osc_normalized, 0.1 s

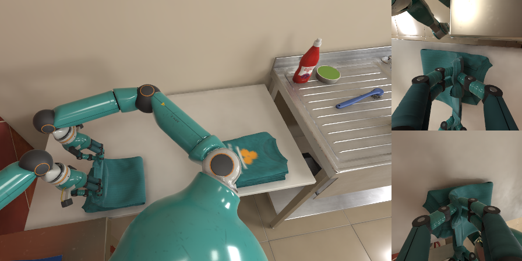R 501 -16 102, -16 -22 -96, -56 -79 27, 0, tips 0 -8 143, 12 9 146, -12 9 146. L 385 63 104, -16 -22 -96, 56 78 -28, 2, tips 0 9 143, 12 -10 145, -12 -10 145. Base. Camera -64 35 842, 42 -43 -80, -72 -70 0

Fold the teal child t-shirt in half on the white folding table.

[-0.021, -0.028, 0.053, 0.012, -0.016, 0.000, 1.00, 0.000, 0.000, 0.000, 0.000, 0.000, 0.000, 0.000, 0.000, 0.000, -0.020, -0.029, 0.053, 0.017, -0.013, 0.001, 1.00, 0.000, 0.000, 0.000, 0.000, 0.000, 0.000, 0.000, 0.000, 0.000, 0.000, 0.000, 0.000]
